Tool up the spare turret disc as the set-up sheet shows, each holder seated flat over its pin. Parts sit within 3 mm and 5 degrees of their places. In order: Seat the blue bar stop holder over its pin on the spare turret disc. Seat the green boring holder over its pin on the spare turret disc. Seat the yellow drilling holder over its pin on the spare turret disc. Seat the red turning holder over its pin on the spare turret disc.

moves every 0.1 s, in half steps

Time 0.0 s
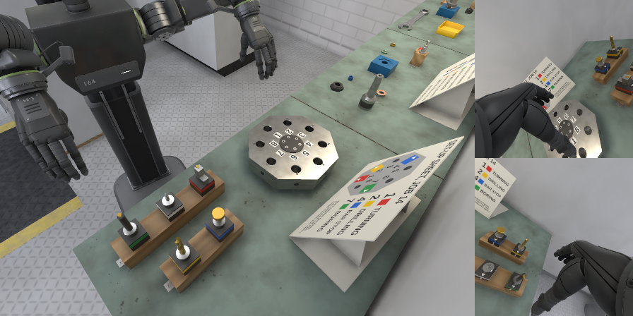C551 R428587325500600500555500416081t513490603i518589604m503589605r489590602l476588586e340558346 L512590404500600500445500584081t513510603i518411604m503410605r489410602l476412586e506572494

R496498502 L496498502
B500503497
B501512489
B501525479
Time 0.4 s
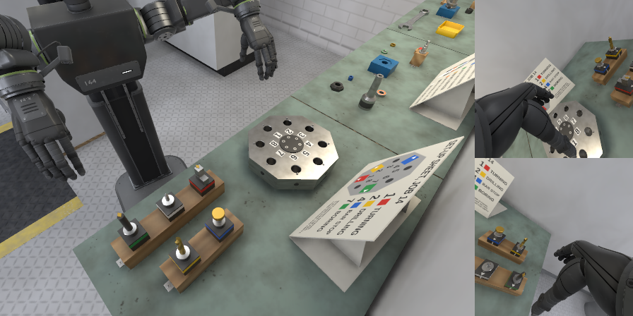C551 R427587325500600500553500415081t513490603i518589604m503589605r489590602l476588586e340558347 L512589402500600500447500585081t513510603i518411604m503410605r489410602l476412586e508572494

B502536469
R511498508 B503545462
L507502505 B504552456
B504556452
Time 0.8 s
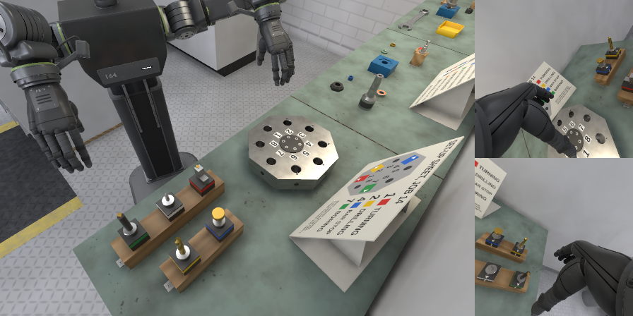C551 R430587330500600500542500409081t513490603i518589604m503589605r489590602l476588586e345558361 L524590397500600500458500591081t513510603i518411604m503410605r489410602l476412586e527572488

B504557450
B504556451
B504552455
B503545461
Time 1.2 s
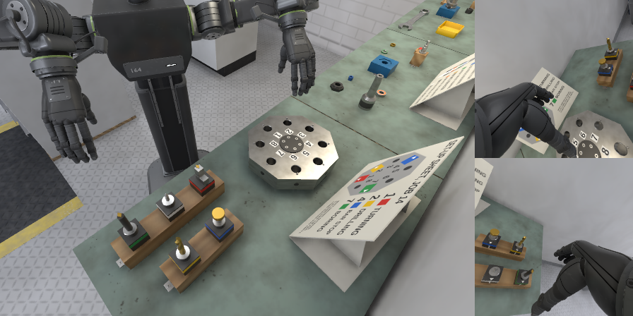C551 R433587336500600500529500404081t513490603i518589604m503589605r489590602l476588586e353558379 L535590388500600500471500596081t513510603i518411604m503410605r489410602l476412586e552572477

B502535469
B502525478
B501513489
hold
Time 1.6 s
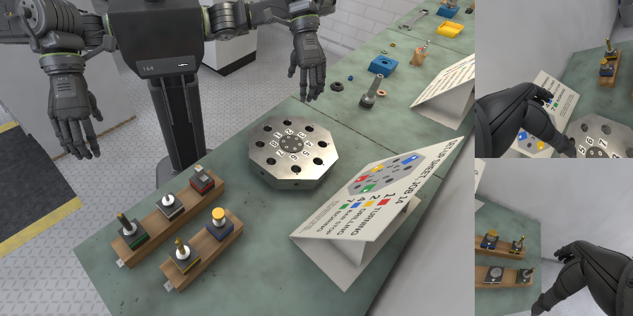C551 R433587337500600500523500403081t513490603i518589604m503589605r489590602l476588586e357559387 L539590383500600500477500597081t513510603i518411604m503410605r489410602l476412586e563572470

hold
hold
hold
hold
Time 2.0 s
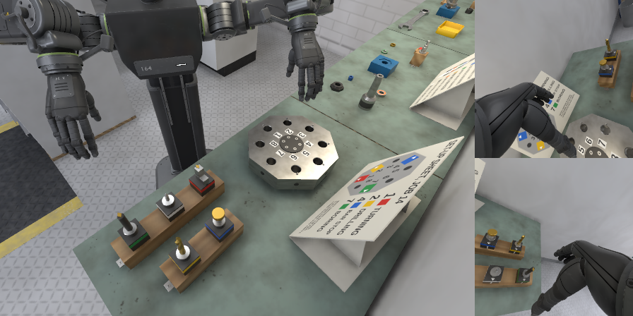C551 R433587337500600500523500403081t513490603i518589604m503589605r489590602l476588586e357558386 L538590384500600500477500597081t513510603i518411604m503410605r489410602l476412586e563572471

hold
hold
hold
R495508498500506496500t500503501i500497501m500497500r500497500l500498501 L486508491497494504500t500497501i500503501m500503500r500503500l500502501
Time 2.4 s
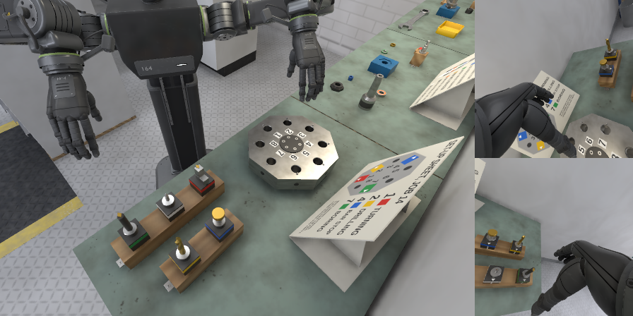C551 R433587337500600500523500403081t513490603i518589604m503589605r489590602l476588586e357558386 L538590383500600500476500597081t513510603i518411604m503411605r489410602l476412586e563572471

R497520495501512493500t500504501i500495501m500495500r500495500l500497502e496500502 L477518478495488507500t500492501i500509501m500509500r500509500l500506503e495486487
R496538488500522487500t500505501m500495500r500495500e495498503 L465534460490478512500t500488501i500512501m500512500r500512500l500508504e493480474
R494550485498528483500t500506500i500495500m500495500r500495500e494496506 L454546448488472516500t500488500i500512500m500512500r500512500e491480462
R493558483499534480500t500504500i500497500m500499500r500495500l500497502e493498504 L445556439484468517500t500489500i500510500m500511500r500511500l501506503e489484449
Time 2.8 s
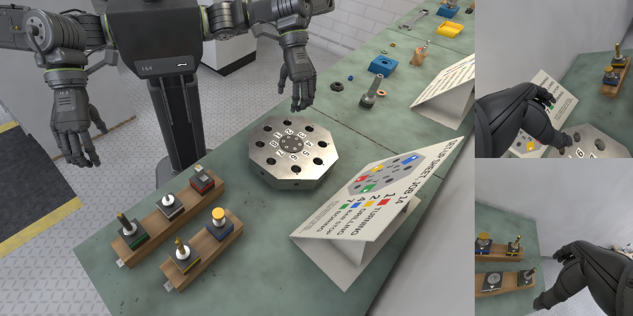C551 R433594335508600499509498400073t513497604i518582605m503583605r490583602l476585588e356558387 L531596376492600494463503593060t513497605i518425606m503424605r490424602l476420590e562569467

R493562483498536479500t500511501i500494501m500497500l500496502e496498502 L440558435483466518500t500495500i500502500m500502500r500506500l501507502
R492562481497536477500t500501500i500499500l500499501e500500500 L437560434481464519500t501480498i500510499m500506499r500504500l500507502
R492564481495536478500t500511501i500495501m500497500l500499501e502508495 L437560434481464519500t500499500i500500499m500501500l500501500
R492564481495536478500t500496499i500501499 L437560434481464519500t501484498i500509500m500507500l499500499
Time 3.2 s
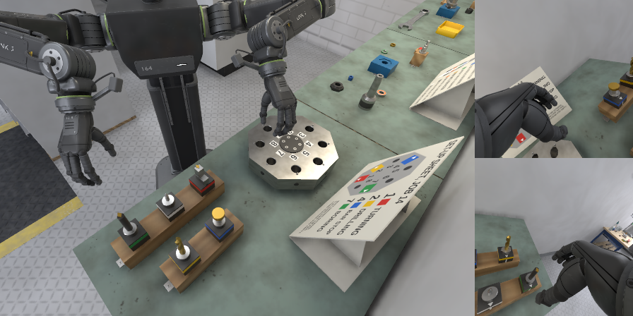C551 R432606331521598494486497401062t513504605i518578606m503581605r490580602l476582589e356558387 L521607363484597481443506582043t513486604i518431605m503429605r490429602l478429593e558566455

R493564483495536478500 L437560434480464518500t499507500i500498500m500501500
R495564482495536478500t500494499 L437562434477464517500l499499499
R495564482493538479500 L437562434477464517500i500496500l500498499
R496564484491538480500e515532481 L437562434477464517500
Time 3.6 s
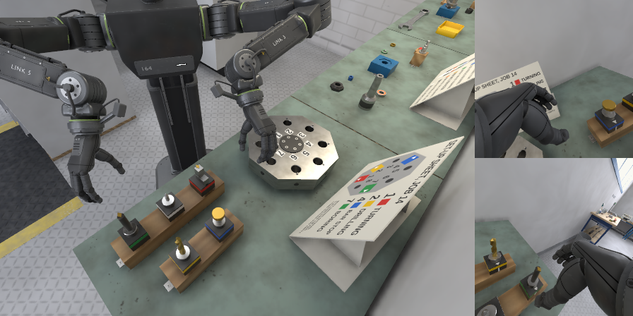C551 R432618327531594484464497407069t513499604i518580605m503580605r490580602l476581589e356564384 L510618350480592466426509566047t512490604i518431605m503430605r490429602l478431593e552567439

R496564484491536480500e517532482 L437560434477464517500l499497499
R496566484491536480500e519536481 L438558436476464515500
R496564484491536480500e523540479 L441554441477466512500
R496562484491536480500 L452544453482472509500
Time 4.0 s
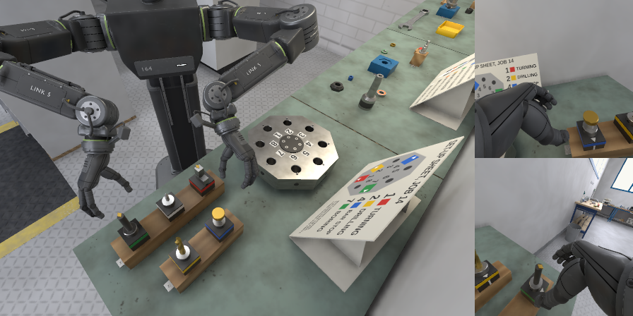C551 R431629323538588472443498418069t513499604i518580605m503580605r490580602l476581589e359570381 L499628338481585450413509548048t512491604i518430605m503430605r490429602l477431593e542573422

R497558486491534482500 L466532466488480507500
R500546491492526486500 L482518483
R500532496493520490500 L493506495494496501500
R501516497
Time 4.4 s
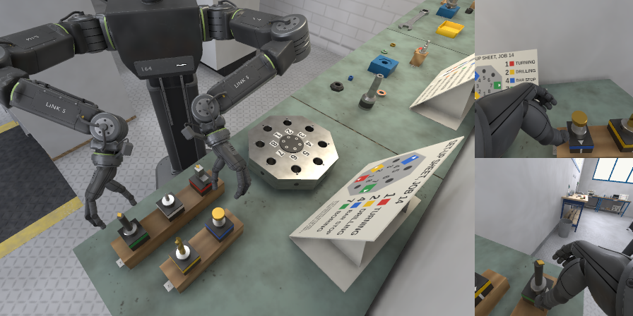C551 R431637321540583462431500428069t513499604i518580605m503580605r490580602l476581589e362577378 L496632334483582445409509541048t512491604i518430605m503430605r490429602l477431593e536577416

R500506500
L501498502500500500500
hold
hold
L499498503
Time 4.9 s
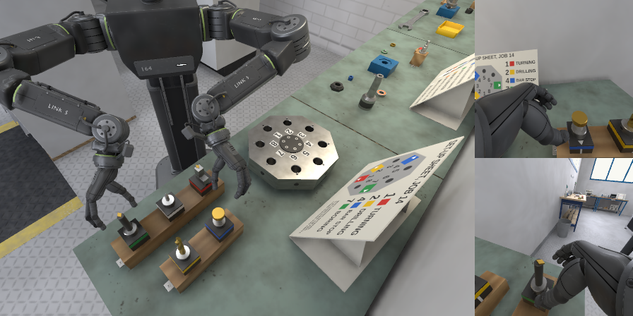C551 R431638320540583461430500428069t513499604i518580605m503580605r490580602l476581589e363578378 L496632334483582445409509541048t512491604i518430605m503430605r490429602l477431593e536577416

hold
R500498504
R500496504 L500496504
hold
hold
R499498503
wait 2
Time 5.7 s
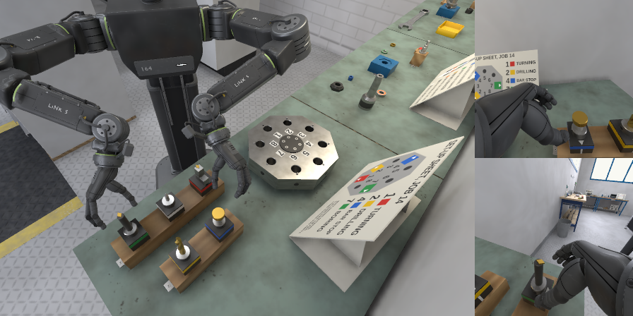C551 R431638321540583461430500428069t513499604i518580605m503580605r490580602l476581589e363577378 L496631334483582445409509541048t512491604i518430605m503430605r490429602l477431593e536577416

L494510492e487504489
L490522481e478510480
L484538466500498500500e465524469
L481548456e458534464
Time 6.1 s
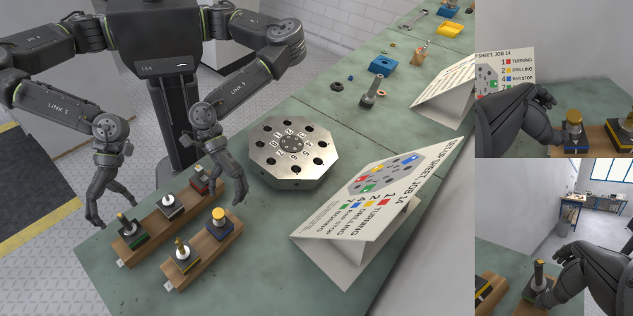C551 R431638321540583461430500428069t513499604i518580605m503580605r490580602l476581589e363577378 L494636330483582445409509541048t512491604i518430605m503430605r490429602l477431593e533578414

L482548458e460534467
L485538467
L489528476
L492522484
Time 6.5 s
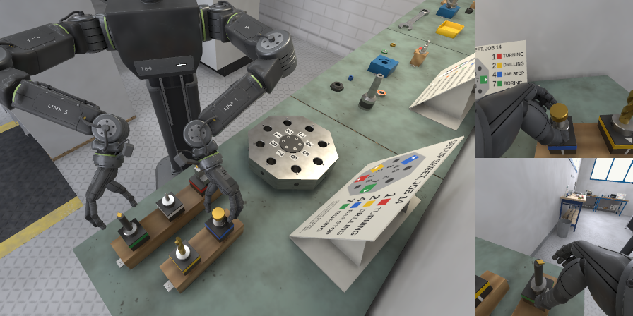C551 R431638321540583461430500428069t513499604i518580605m503580605r490580602l476581589e363577378 L491643324483582445409509541048t512491604i518430605m503430605r490429602l477431593e527583409

L494512489
hold
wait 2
Lt500496500i500503500m500502500r500503500l500496498
Lt500494500i500505500m500505500r500505500l500498498
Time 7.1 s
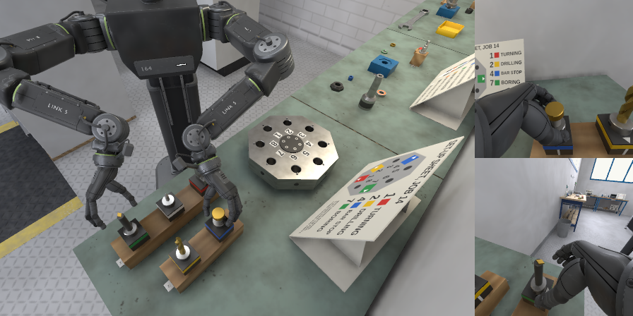C551 R431638321540583461430500428069t513499604i518580605m503580605r490580602l476581589e363577378 L491644322483582445409509541047t512491604i518431605m503431605r490430602l477431593e525585408

Li500505500r500505500l499498498
Lt500496500i500505500m500505500r500505500
Lt500496500i500505500m500504500r500505500
Li500505500m500504500r500505500l500503500
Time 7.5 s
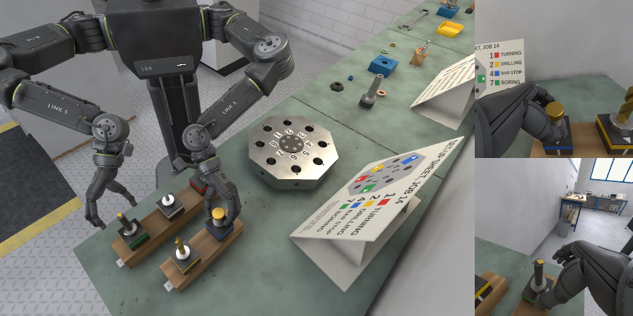C551 R431638321540583461430500428069t513499604i518580605m503580605r490580602l476581589e363577378 L491644322483582445409509541035t512485604i518437605m504437605r490437602l477429592e525585408

Lt500497500i500505500m500504500r500505500l500506500
Lt500497500i500505500m500504500r500505500
Lt500497500i500505500m500504500r500505500l500504500
Lt500496500i500505500m500504500r500505500l500505500
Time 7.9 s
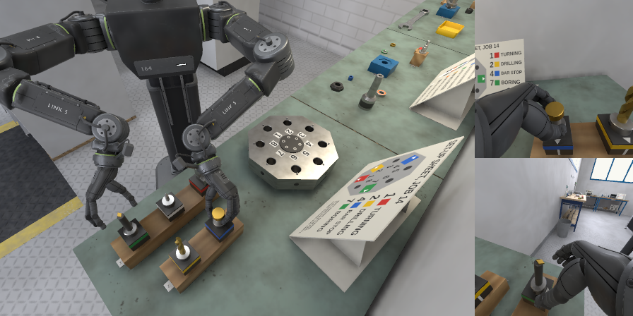C551 R431638321540583461430500428069t513499604i518580605m503580605r490580602l476581589e363577378 L491644322483582445409509541026t512481604i518443605m504442605r490443602l477436592e525585408

Li500501500m500504500r500505500l500505500
Lt500496500m500504500r500505500l500505500
Lt500496500m500504500r500505500l500505500
Lt500496500m500504500r500505500l500505500
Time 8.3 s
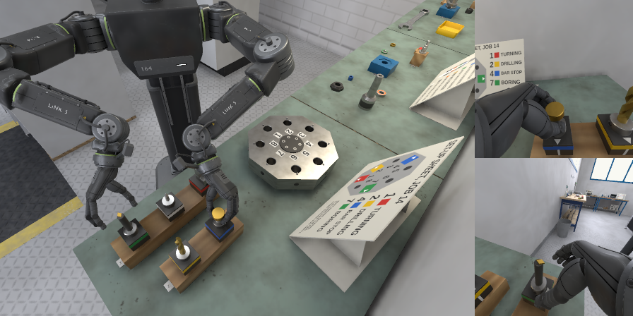C551 R431638321540583461430500428069t513499604i518580605m503580605r490580602l476581589e363577378 L491644322483582445409509541019t513477604i518444606m504447605r490449602l477442592e526585408

Lt500496500m500504500r500505500l500505500
Lt500496500m500499500r500506500l500505500
Lt500497499i500503499m500501499r500501499l500505500
Lt501489496i500507498m500503498r500500499
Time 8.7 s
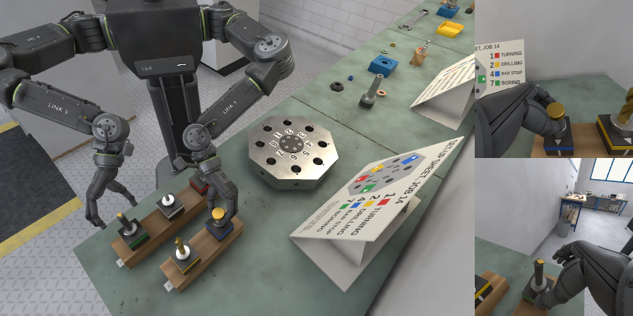C551 R431638321540583461430500428069t513499604i518580605m503580605r490580602l476581589e363577378 L491644323483582445409509541017t513475605i518444605m503447605r489452603l476448592e526585408

Lt502482493i500511497m500505498
hold
Lm500505498r500501500
L499492503499506503500r500502500
L501488502498514501500
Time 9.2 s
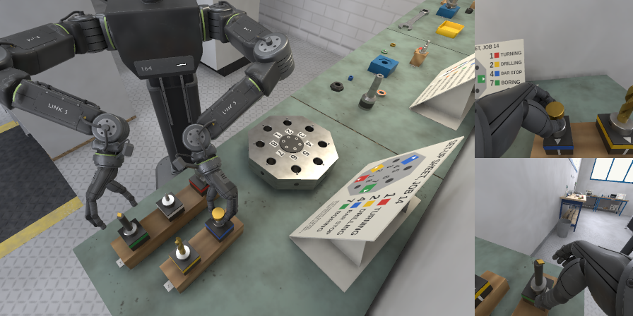C551 R431638321540583461430500428069t513499604i518580605m503580605r490580602l476581589e363577378 L491644323483582445409509541013t513473604i518445605m503448605r489451602l476450592e526585408

L501484502498526501500i499510497
L504482503500536500500
L505482504500542500500e537486526
L503484505498544501500e534486525
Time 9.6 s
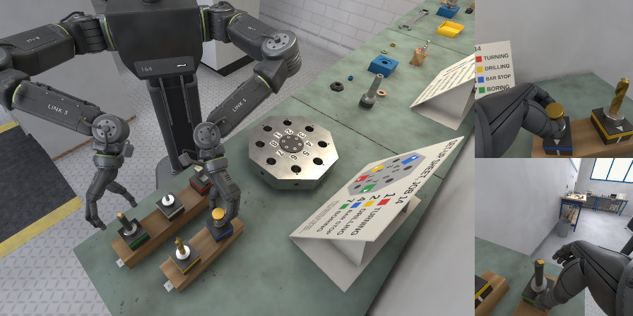C551 R431638320540583461430500428069t513499604i518580605m503580605r490580602l476581589e363577378 L491644322473582450419508558014t511473604i517445605m503448605r489452602l476450592e531584411

L503484505498544501500
L505484504498544501500
L504486503498544501500
L504486503498544501500
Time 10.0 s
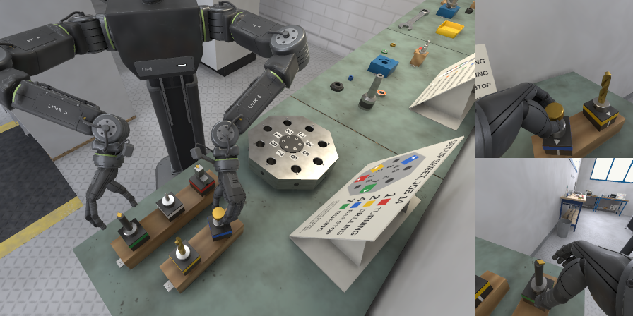C551 R431638320540583461430500428069t513499604i518580605m503580605r490580602l476581589e363577378 L491644322460582459438508578014t511473604i517445605m503448605r489453602l476450592e537583416

L504486503498544501500
L504486503498544501500t505483494r500499500
L501486502498544501500
L501488502498544501500
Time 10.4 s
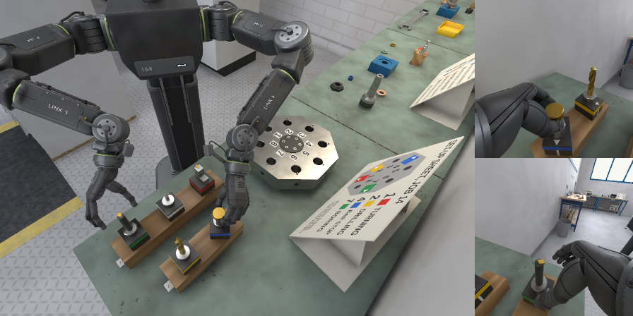C551 R432638320540583461430500428069t513499604i518580605m503580605r490580602l476581589e363577378 L491644323450582472461508592014t511473604i517445605m503448605r489452602l476450592e539581417

L498490501498538501500
L504482498496530500500
L504480498496524500500e447446478
L503484501497528499500e467478486
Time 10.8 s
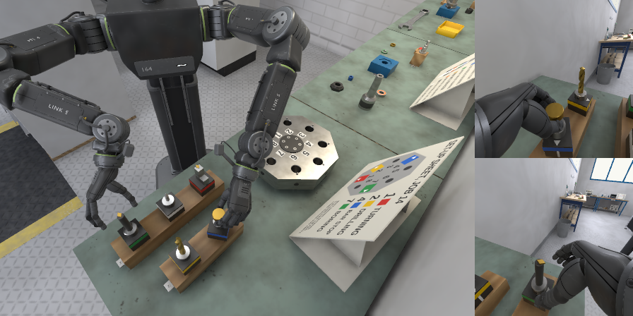C551 R431638320540583461430500428069t513499604i518580605m503580605r490580602l476581589e363577378 L491643322444581481481510598014t511473604i517445605m503449605r489452602l476450592e531571414

L502496508501534497500e483508484
L504504507503536496500e489526483
L503506505502532499500
L502504504500522500500
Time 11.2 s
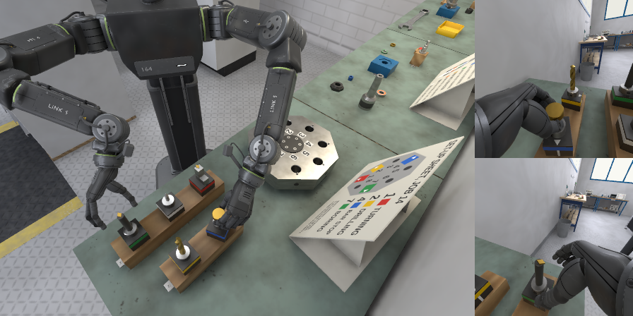C551 R432638320540583461430500428069t513499604i518580605m503580605r490580602l476581589e363577378 L491644322442581494502509600014t512473604i517445605m503448605r489452602l476450592e529573412

L502502504
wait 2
Lt502488496i500507498m500503499
Lt500497499i500502500m500501500
Lt500501500i500499500m500499500r500499500l500499500
Lt500501500i500499500m500499500r500498500l500498500
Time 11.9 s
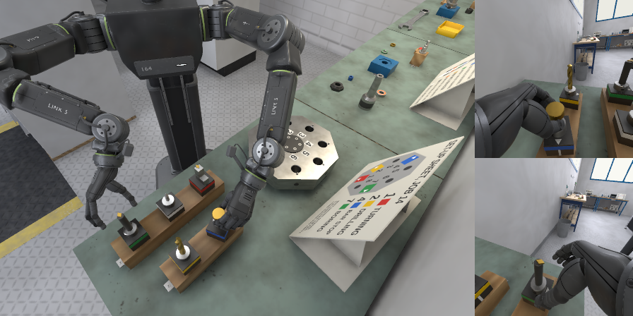C551 R431638321540583461430500428069t513499604i518580605m503580605r490580602l476581589e363577378 L491644322442581496507509599017t514475604i517443605m503447605r489451602l476449592e529575411

Lt500502500i500498500m500498500r500497500l500497500
Lt500502500i500498500m500497500r500497500l500497500
Lt499507500i500494500m500493500r500492500l500492500
Lt499512501i500489500m500487501r500487500l500484500
Lt499513501i500489500m500487501r500483500
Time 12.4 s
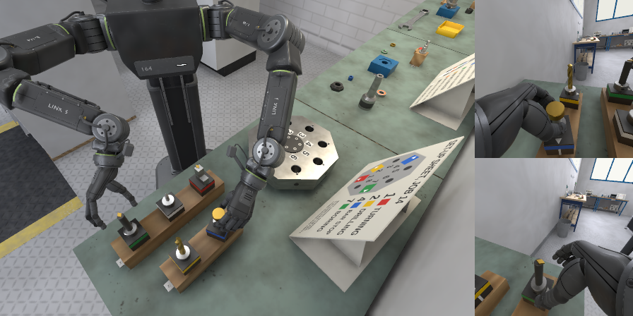C551 R431638321540583461430500428069t513499604i518580605m503580605r490580602l476581589e363577378 L491644323442581496507509599030t513481604i517437605m503440605r489442602l476440592e529575411

Li500493500m500491500r500489500l501491500
Lt500505500r500493500l501495500
Ll500496500
Lm500499500l500498500
hold
L499498503500498500500
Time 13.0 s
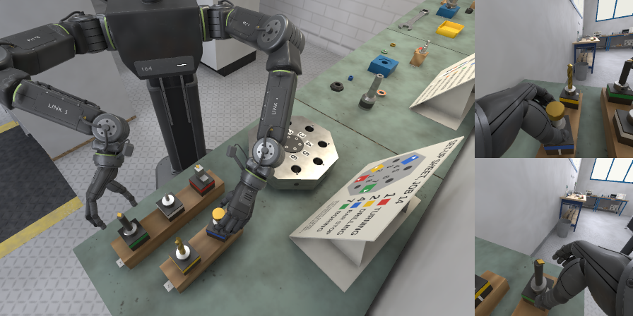C551 R431638321540583461430500428069t513499604i518580605m503580605r490580602l476581589e363577378 L491644323442581496507509599048t512491605i517430605m503431605r489430602l477428592e529575411

L499498503500492500500
L499498503500484500500
L498498505500472500500
L498498505500462500500
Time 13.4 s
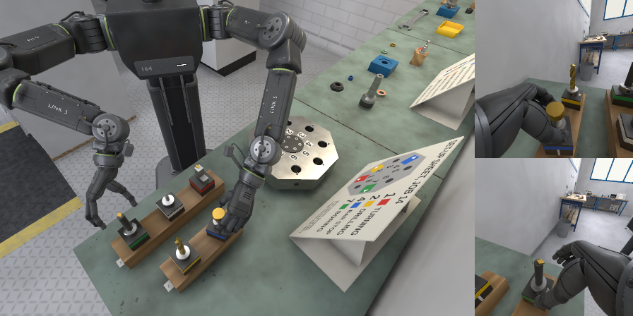C551 R431638321540583461430500428069t513499604i518580605m503580605r490580602l476581589e363577378 L491644322443581491498509600048t512491605i517430605m503430605r489430602l477428592e530574412

L499498507500458500500
L498498505500456500500
L498498505500454500500
L497498506500454500500
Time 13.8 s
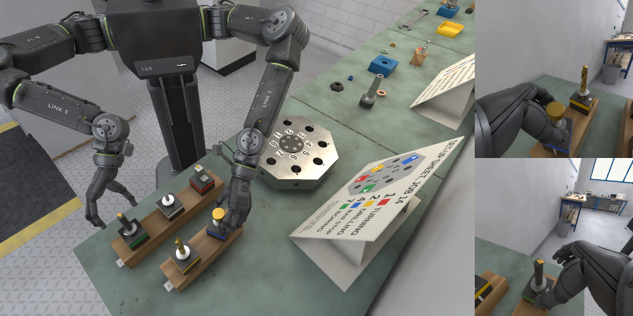C551 R431638321540583461430500428069t513499604i518580605m503580605r490580602l476581589e363577378 L491644322447581476471509595048t512491605i517430605m503430605r489430602l477428592e532572414

L497498506500454500500e507516501
L497500506500456500500e511530499
L498500505500454500500e509542495
L498500505500454500500e505548493
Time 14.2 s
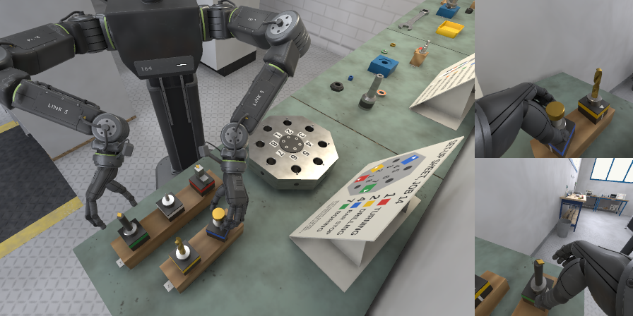C551 R431638321540583461430500428069t513499604i518580605m503580605r490580602l476581589e363577378 L491644323456581462445509583048t512491605i517430605m503430605r489430602l477428592e534576415

L496500505500454500500e499550489
L497498504500454500500
L496498505500454500500
L496498505500454500500
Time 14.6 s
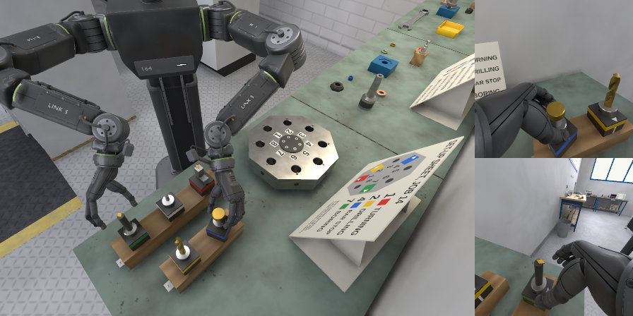C551 R431638321540583461430500428069t513499604i518580605m503580605r490580602l476581589e363577378 L491644323468581451424509564048t512491605i517430605m503430605r489430602l477428592e533582412

L495498503500456500500
L495500503500460500500
L496500502500468500500
L497498504500476500500
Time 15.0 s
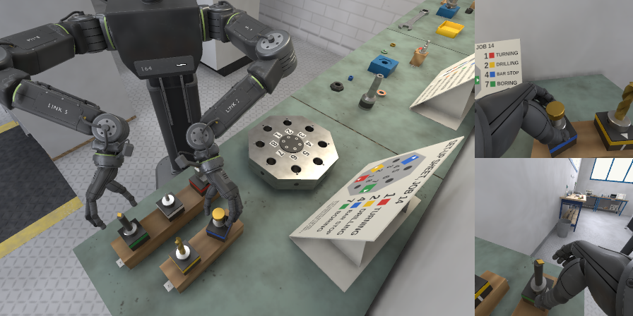C551 R431638321540583461430500428069t513499604i518580605m503580605r490580602l476581589e363577378 L491644323481581445410508543048t512491605i517430605m503430605r489430602l477428592e526584408

L499498503
hold
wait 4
L500500500
hold
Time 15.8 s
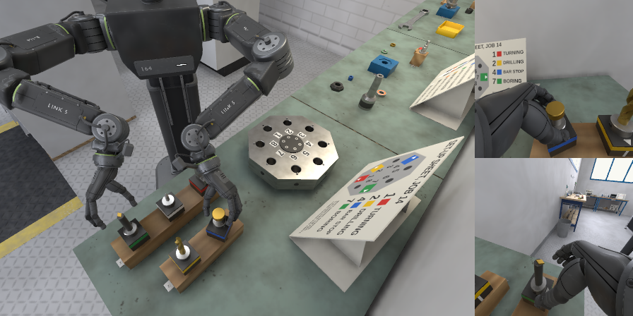C551 R431638321540583461430500428069t513499604i518580605m503580605r490580602l476581589e363577378 L491644323484581444408508538048t512491605i517430605m503430605r489430602l477428592e525584407

hold
hold
Lt500496500i500503500m500503500r500503500l500502500
Lt500495500i500505500m500505500r500505500l500504500
Lt500495500r500505500
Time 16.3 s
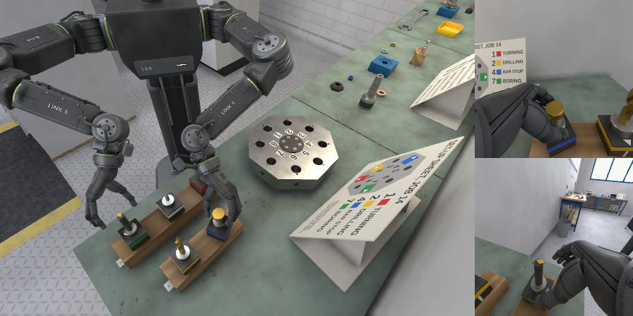C551 R431638321540583461430500428069t513499604i518580605m503580605r490580602l476581589e363577378 L491644322484581444408508538041t513487605i517434606m503434605r489433602l477432592e525584407

Lt500496500i500505500m500505500r500505500l500504500
Lt500496500i500505500m500505500r500505500l500504500
Lt500496500i500505500m500505500r500505500
Lt500496500i500506500m500505500r500505500l500504500
